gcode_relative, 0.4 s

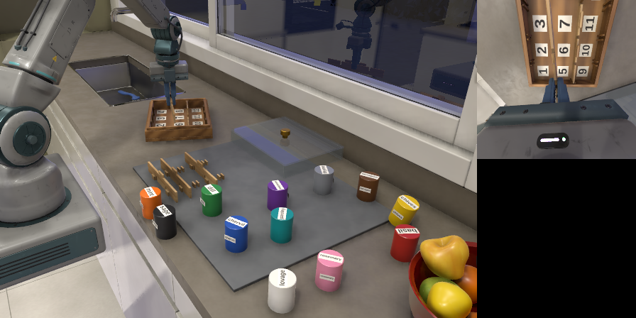R 535 309 115, 1 3 -100, 93 -36 0, 4. Base. Camera 12 -847 563, 49 74 -46, 83 -56 0

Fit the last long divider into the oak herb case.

G91 G1 X21.2 Y66.9 Z-23.3 A0.4 B-0.2 C-4.2 S0.5
